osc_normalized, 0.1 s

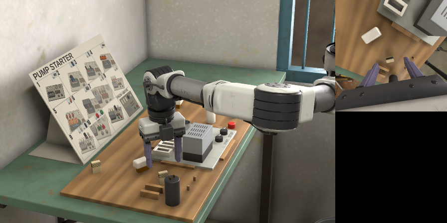R 643 232 80, -1 -1 -100, -64 -77 1, 68. Camera -36 1311 791, 48 -78 -41, -86 -51 -3

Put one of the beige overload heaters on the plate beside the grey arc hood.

[0.003, 0.004, -0.007, 0.000, 0.000, 0.000, -0.24]
